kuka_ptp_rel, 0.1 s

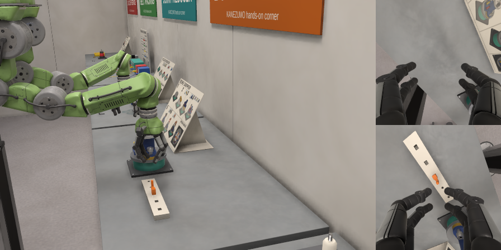R joints 7 -25 85 44 134 130 -23, 477 -240 144, 0 1 -100, -86 51 1, 24, tips 18 -20 146, 18 20 147, -18 21 147, -18 -20 146. L joints 21 -21 76 54 127 140 -110, 455 338 157, 0 0 -100, 81 -58 0, 90, tips 18 53 147, 18 -53 147, -18 -52 147, -18 53 147. Torso joints 842. Base. Camera 304 -1471 645, 23 93 -30, 97 -25 -3

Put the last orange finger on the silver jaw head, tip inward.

R: PTP_REL {A1 1.25, A2 0.54, A3 -1.06, A4 -1.18, A5 1.06, A6 -2.49, A7 -6.45}
R: GRIP(24.3)
L: GRIP(90.2)
